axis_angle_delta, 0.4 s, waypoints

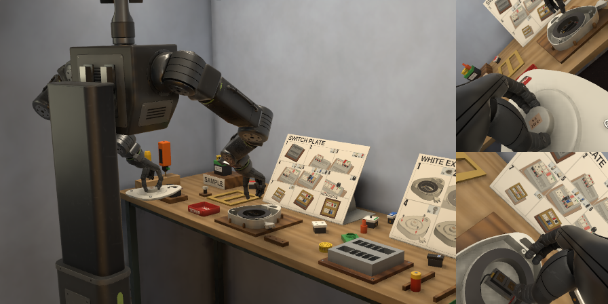R 582 -35 107, 0 0 -100, 98 -20 0, 36, tips 13 15 104, 20 63 105, 5 64 105, -8 34 56, -18 33 50. L 336 227 152, 0 0 -100, -98 20 0, 34, tips 12 -14 104, 20 -59 105, 5 -61 105, -8 -36 47, -18 -35 43. Base. Camera -1019 -1255 669, 75 63 -20, 64 -77 -3

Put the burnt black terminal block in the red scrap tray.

right position: -0.1 -0.1 -4.5; rotation: -0.16 -0.99 0.00 2.8; gripper: 2.9; thumb: 0.0 0.7 0.0; index: 0.0 -0.4 -0.1; middle: 0.0 -0.4 -0.1; ring: 0.0 0.0 -0.1; little: 0.0 0.0 -0.1
left position: 0.0 0.0 0.0; rotation: 0.90 -0.43 -0.09 0.1; gripper: 1.9; thumb: 0.2 -2.1 -0.4; index: -0.2 1.2 -0.3; middle: 0.0 0.8 -0.3; ring: 0.0 0.1 0.1; little: 0.0 0.0 0.0
base: 0.0 0.0 0.0
